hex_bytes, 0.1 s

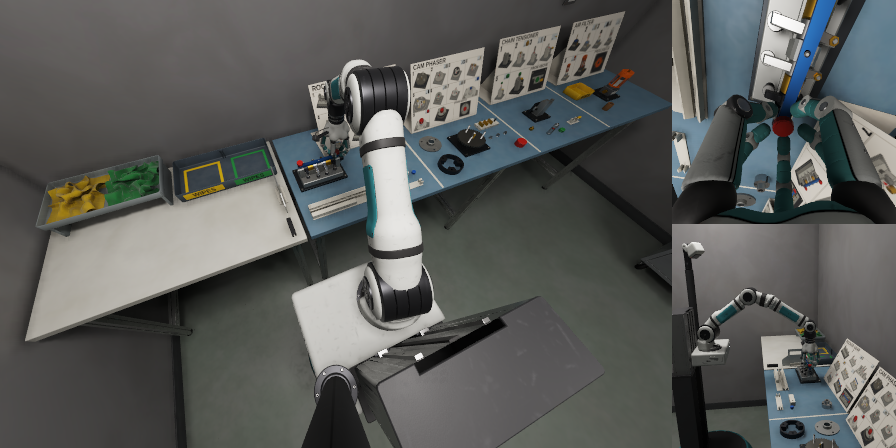R 2 673 742, 0 100 0, 24 0 97, 36, tips 0 -26 147, 25 -8 146, 15 21 146, -16 21 146, -25 -8 146. Base. Camera 783, 0 87 50, 100 0 0

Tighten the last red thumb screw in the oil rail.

7FE7FC7FF80180257BC59800800800800800800800800800800800800800800800800800800
